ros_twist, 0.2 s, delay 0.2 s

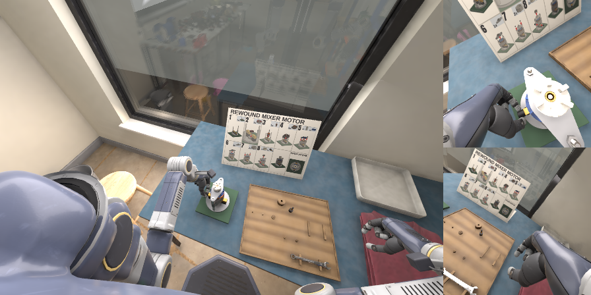R 358 -352 202, -3 18 -98, 98 17 0, 13, tips 15 27 125, 15 67 126, 7 44 74, -10 40 66, -21 39 60. L 383 203 53, -37 -24 -90, -92 0 38, 7, tips 16 -31 124, 17 -61 125, 7 -45 63, -10 -44 56, -22 -42 51. Base. Camera 104 26 764, 60 22 -77, 34 -94 0

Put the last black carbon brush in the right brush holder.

right_twist: {linear: {x: 0.000, y: 0.000, z: 0.000}, angular: {x: 0.00, y: 0.00, z: 0.00}}
right_gripper: {position: 0.013}
right_thumb: {thumb_x: 0.000, thumb_y: 0.000, thumb_z: 0.000}
right_index: {index_x: 0.000, index_y: 0.000, index_z: 0.000}
right_middle: {middle_x: 0.000, middle_y: 0.000, middle_z: 0.000}
right_ring: {ring_x: 0.000, ring_y: 0.000, ring_z: 0.000}
right_little: {little_x: 0.000, little_y: 0.000, little_z: 0.000}
left_twist: {linear: {x: 0.000, y: 0.000, z: 0.000}, angular: {x: 0.00, y: 0.00, z: 0.00}}
left_gripper: {position: 0.017}
left_thumb: {thumb_x: -0.005, thumb_y: 0.000, thumb_z: 0.000}
left_index: {index_x: 0.000, index_y: 0.000, index_z: 0.000}
left_middle: {middle_x: 0.000, middle_y: -0.011, middle_z: 0.019}
left_ring: {ring_x: 0.001, ring_y: 0.006, ring_z: 0.020}
left_little: {little_x: 0.004, little_y: 0.009, little_z: 0.020}
cmd_vel: {linear: {x: 0.000, y: 0.000}, angular: {z: 0.00}}
